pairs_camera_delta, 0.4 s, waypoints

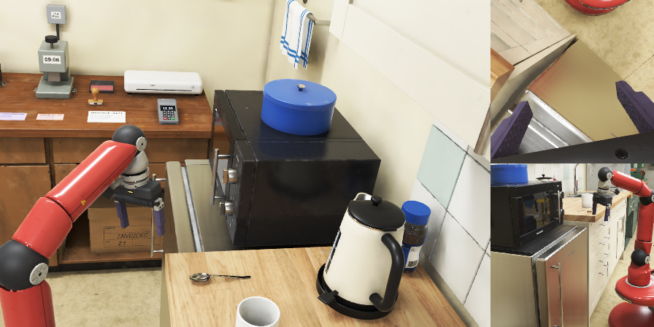R -251 153 1281, 5 91 41, -91 -13 40, 96. Camera 1698, 10 -87 -47

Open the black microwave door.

position x=+19 y=-16 z=+18 rotation rx=-8.8 ry=-8.8 rz=-23.9 grip=-12
